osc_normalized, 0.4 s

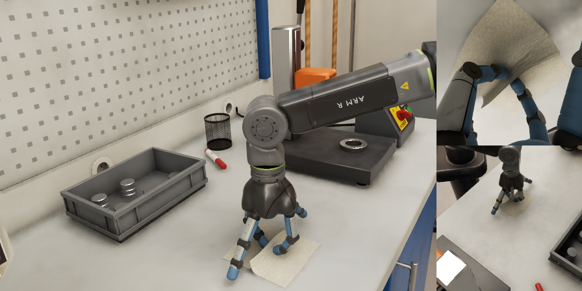R 249 -362 12, 0 -1 -100, -64 77 0, 10, tips 0 -13 143, 112 0 131, 0 13 143, -111 0 132. Camera 384 225 474, -8 -92 -38, -99 13 -9

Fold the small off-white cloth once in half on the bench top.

[0.000, 0.000, 0.000, 0.000, 0.000, 0.000, 1.00, 0.000, 0.092, -0.044, -0.062, 0.000, 0.052, 0.000, -0.120, -0.063, 0.049, 0.000, 0.044]
